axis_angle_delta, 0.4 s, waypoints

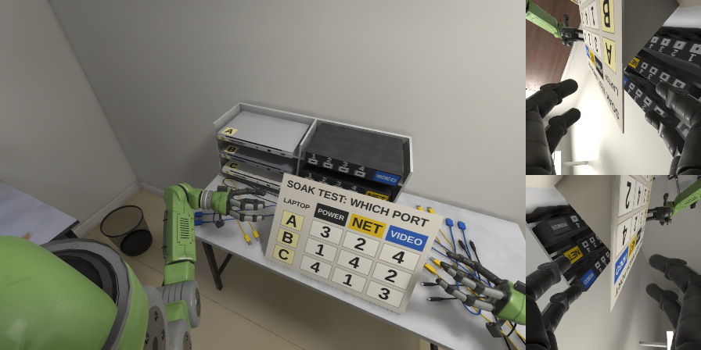R 547 -268 970, 33 94 -7, -85 33 41, 83, tips 18 -53 147, 18 46 147, -18 46 147, -18 -46 147. L 531 239 984, 36 -93 -6, 84 35 -41, 83, tips 18 53 147, 18 -46 147, -18 -46 147, -18 46 147. Base. Head 25 41. Camera 110 35 1520, 68 32 -66, 42 -91 0

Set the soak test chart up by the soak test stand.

right position: 0.7 2.9 -1.6; rotation: 0.55 0.76 0.36 6.7; gripper: 5.8; thumb: 0.0 1.5 0.0; index: 0.0 -1.1 0.0; middle: 0.0 -1.1 0.0; ring: 0.0 1.1 0.0
left position: 1.6 -3.4 -2.6; rotation: -0.47 0.78 -0.41 6.9; gripper: 5.9; thumb: 0.0 -1.4 0.0; index: 0.0 1.1 0.0; middle: 0.0 1.1 0.0; ring: 0.0 -1.1 0.0
base: 0.0 0.0 0.0
